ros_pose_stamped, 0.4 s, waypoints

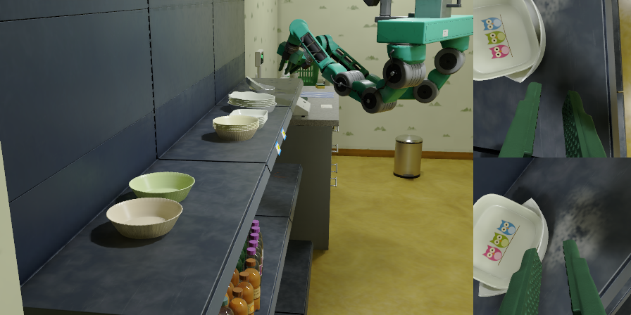R 750 -92 1315, 80 8 -60, -10 -96 -27, 23. L 682 44 1333, 47 -18 -86, -88 -16 -45, 23. Base. Camera -871 2259 1694, 62 -74 -28, -77 -64 -2
right_pose: {position: {x: 0.7499, y: -0.0919, z: 1.3153}, orientation: {x: -0.888, y: 0.105, z: -0.436, w: 0.098}}
right_gripper: {position: 0.0230}
left_pose: {position: {x: 0.6823, y: 0.0441, z: 1.3334}, orientation: {x: -0.723, y: 0.640, z: -0.245, w: 0.094}}
left_gripper: {position: 0.0227}
base: {forward: 0.0000, left: 0.0000, turn_left: 0.000}

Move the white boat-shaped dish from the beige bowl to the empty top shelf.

right_pose: {position: {x: 0.7495, y: -0.0913, z: 1.3145}, orientation: {x: -0.889, y: 0.108, z: -0.435, w: 0.097}}
right_gripper: {position: 0.0220}
left_pose: {position: {x: 0.6808, y: 0.0428, z: 1.3314}, orientation: {x: -0.723, y: 0.640, z: -0.244, w: 0.092}}
base: {forward: -0.0001, left: 0.0002, turn_left: 0.000}
